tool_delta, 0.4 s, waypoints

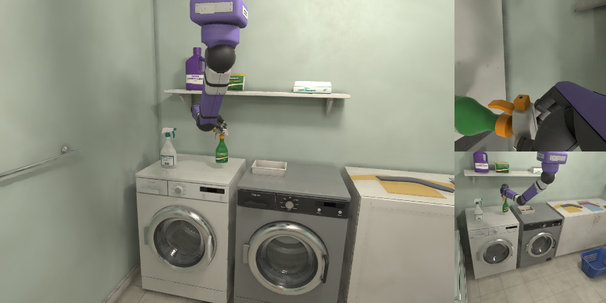R -26 307 1799, 63 76 15, -24 0 97, 17, tips 18 27 122, 22 61 122, 4 59 123, -13 56 120, -27 56 107. Base. Camera 563, 0 24 97, 100 -2 0

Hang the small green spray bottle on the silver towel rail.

R563482428488500486485t499539479i497475490m501486493r501494498l500500500
